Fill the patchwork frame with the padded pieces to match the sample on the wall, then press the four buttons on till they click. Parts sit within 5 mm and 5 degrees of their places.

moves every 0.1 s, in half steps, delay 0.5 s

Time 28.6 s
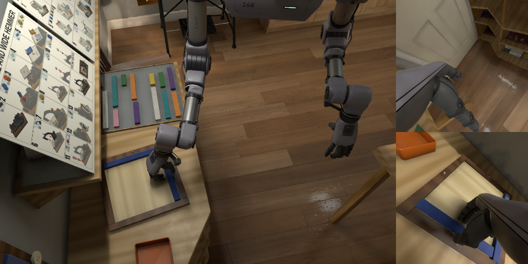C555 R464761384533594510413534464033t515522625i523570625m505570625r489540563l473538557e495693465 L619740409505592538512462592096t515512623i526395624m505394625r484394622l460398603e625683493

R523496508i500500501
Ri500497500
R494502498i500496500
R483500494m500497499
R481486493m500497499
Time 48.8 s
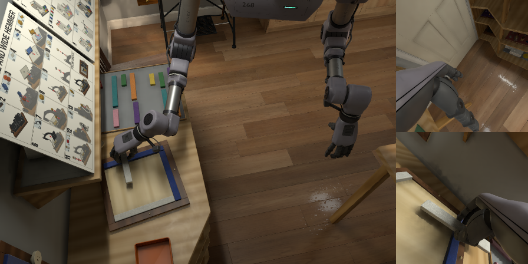C555 R422752394474596499410475465021t515528624i522564626m505564625r488541561l473538555e480692479 L619740409505592538512462592096t515512623i526395624m505394625r484394622l460398603e625683493

R495504479
R497504490
hold
hold
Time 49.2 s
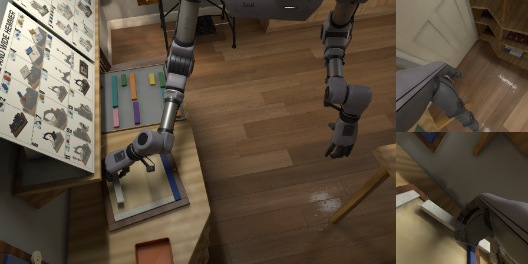C555 R416753375468595499412470463021t515528624i522564626m505564625r488541561l473538555e479691459 L619740409505592538512462592096t515512623i526395624m505394625r484394622l460398603e625683493

hold
hold
R497502501496498499500
R497508503494496498500t500505499i500495499r500500499
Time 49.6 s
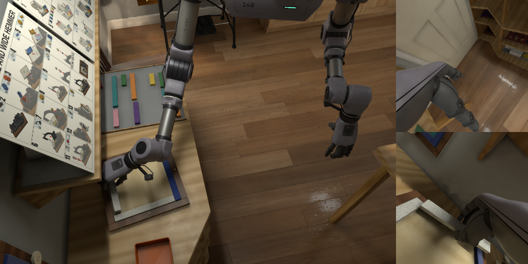C555 R415754369466594498413468462021t515528624i522564626m505564625r488541561l473538555e478689452 L619740409505592538512462592096t515512623i526395624m505394625r484394622l460398603e625683493

R497516503
R500520500
R499518496
R499514496499502497500
R500508494
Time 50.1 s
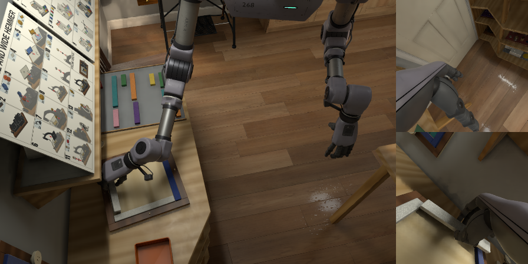C555 R415754369467594497413468462021t515528624i522564626m505564625r488541561l473538555e478689453 L619740409505592538512462592096t515512623i526395624m505394625r484394622l460398603e625683493

R500506494496502499500
R499508497492502497500
R497510501489500496500
R499510502489498496500
